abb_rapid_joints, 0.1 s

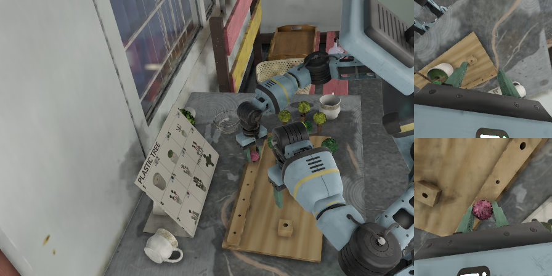R joints 109 13 -99 60 -91 77 -88, 615 -97 62, 0 0 -100, 71 71 0, 38. L joints 126 63 -79 119 103 -105 13, 420 300 301, 1 0 -100, 71 71 1, 68. Torso joints 407. Base. Camera 315 1057 1164, 30 -71 -63, -95 -27 -14
T_ROB_R: MoveAbsJ [109.3,12.9,-99.5,59.7,-90.6,76.7,-87.6], vmax, fine, tool0;
T_ROB_R: g_MoveTo 38.3;
T_ROB_L: MoveAbsJ [126.3,63.0,-79.0,118.9,103.2,-104.7,13.1], vmax, fine, tool0;
T_ROB_L: g_MoveTo 68.1;
Set_torso [406.6];
Set_base [0.0,0.0,0.0];

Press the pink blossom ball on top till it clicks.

T_ROB_R: MoveAbsJ [109.7,13.1,-99.4,60.1,-90.4,77.1,-87.5], vmax, fine, tool0;
T_ROB_R: g_MoveTo 27.3;
